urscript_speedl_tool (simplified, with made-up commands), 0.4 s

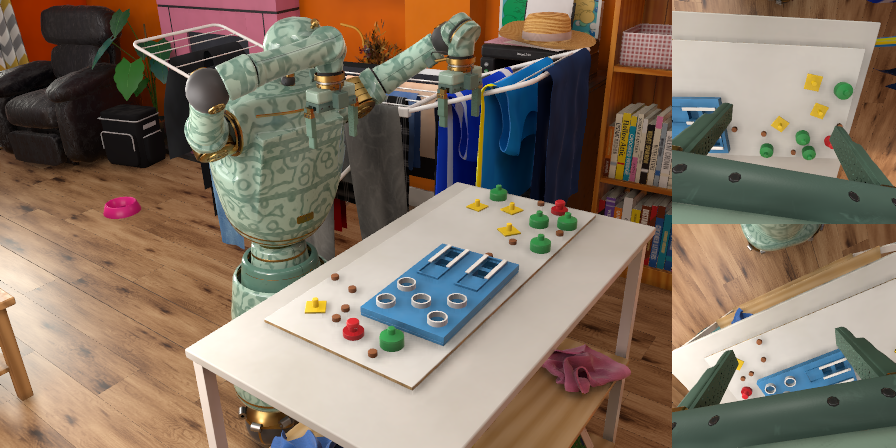R -35 483 1491, 0 100 0, 77 0 63, 110. L 285 495 1633, 0 100 0, 77 0 63, 110. Base. Camera 786, -3 43 90, 100 6 0

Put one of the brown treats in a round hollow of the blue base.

right: speedl(in_tool([0.000, 0.001, 0.001, 0.00, 0.00, 0.00]), a=5)
right: rq_move(0)
left: speedl(in_tool([0.000, 0.000, 0.000, 0.00, 0.00, 0.00]), a=5)
left: rq_move(0)
set_base([0.098, -0.149, 0.301])
